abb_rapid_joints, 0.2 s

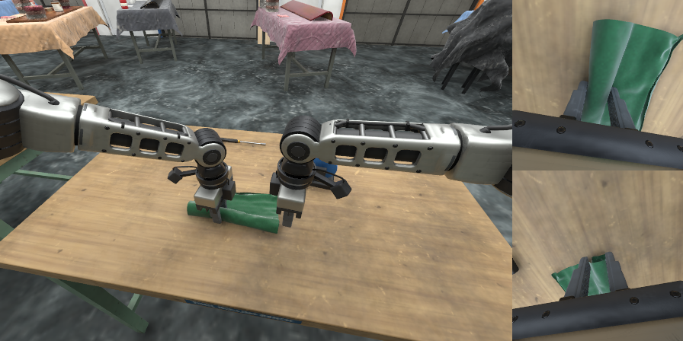R joints 82 24 -95 99 82 -83 -3, 418 -56 917, 0 0 -100, -98 21 0, 24. L joints 93 25 -119 90 94 -62 -39, 458 113 864, -1 0 -100, 98 -21 0, 31. Torso joints 448. Base. Camera 123 4 1327, 73 3 -68, 5 -100 0
T_ROB_R: MoveAbsJ [82.3,24.5,-94.8,99.1,81.7,-83.4,-2.7], vmax, fine, tool0;
T_ROB_R: g_MoveTo 24.2;
T_ROB_L: MoveAbsJ [93.2,25.2,-119.4,90.2,93.6,-61.9,-38.6], vmax, fine, tool0;
T_ROB_L: g_MoveTo 31.3;
Set_torso [447.8];
Set_base [0.0,0.0,0.0];

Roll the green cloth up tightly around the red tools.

T_ROB_L: MoveAbsJ [93.2,25.1,-119.4,89.9,93.7,-61.9,-38.8], vmax, fine, tool0;
T_ROB_L: g_MoveTo 27.3;
Set_base [-0.1,0.1,0.0];
